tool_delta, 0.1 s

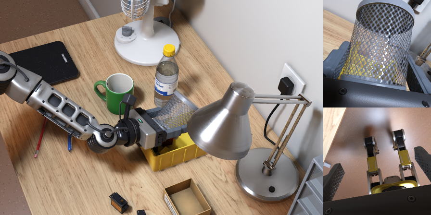R -229 804 288, 0 100 0, -32 0 -95, 110. L 94 1056 887, 85 18 49, 52 -21 -83, 79. Camera 1176, 4 75 66, 100 -6 0

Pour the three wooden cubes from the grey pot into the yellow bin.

R500500500 L501499501501496497489
